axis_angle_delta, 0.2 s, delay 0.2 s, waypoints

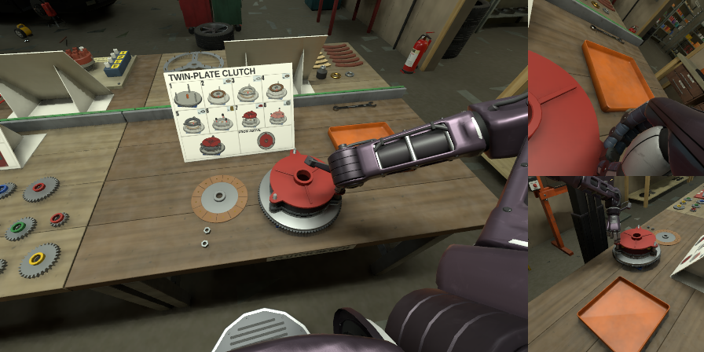R 402 -298 974, 0 0 -100, 59 -81 0, 11, tips 13 26 104, 19 49 104, 6 50 105, -8 34 50, -18 33 45. Base. Head -13 52. Camera 124 -19 1448, 60 -14 -79, -23 -97 0

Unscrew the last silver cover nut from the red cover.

position: 0.1 0.0 0.0; rotation: 0.02 0.00 1.00 29.7; gripper: 0.0; thumb: 0.0 1.2 -0.3; index: -0.1 -0.3 -0.1; middle: 0.0 -0.5 -0.2; ring: 0.0 0.0 -0.2; little: 0.0 0.0 -0.2
base: 0.0 0.0 0.0
